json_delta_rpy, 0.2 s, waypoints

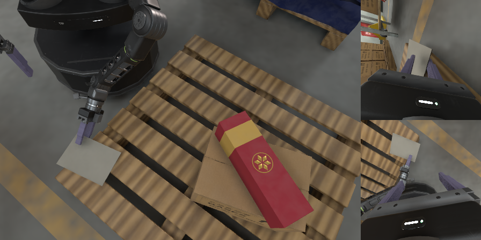R 489 -162 523, 0 0 -100, 0 -100 0, 110. L 555 -87 138, 70 -46 -55, -46 29 -84, 38. Camera 962 255 1050, -44 8 -90, 15 99 2

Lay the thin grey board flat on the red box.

{"right": {"position": {"x": 0.0, "y": 0.9, "z": 0.1}, "rotation": {"roll": 0.0, "pitch": -0.1, "yaw": 0.0}}, "left": {"position": {"x": 4.4, "y": -3.3, "z": 20.5}, "rotation": {"roll": -2.0, "pitch": -3.3, "yaw": 0.1}, "grip": 0.00}}
